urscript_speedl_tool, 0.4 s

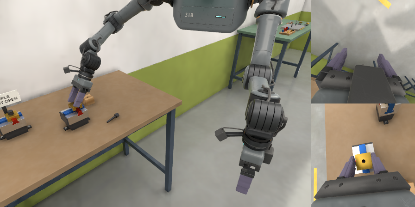R -388 519 846, -42 81 -41, -69 0 72, 48. L 253 498 406, 0 100 0, -45 0 -89, 94. Base. Camera 644, 0 53 85, 100 1 0

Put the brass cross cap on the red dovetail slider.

speedl(in_tool([-0.018, 0.002, 0.023, 0.00, 0.00, 0.00]), a=5) # right
rq_move(153) # right
speedl(in_tool([0.000, 0.000, 0.000, 0.00, 0.00, 0.00]), a=5) # left
rq_move(0) # left
set_base([0.000, 0.000, 0.000])
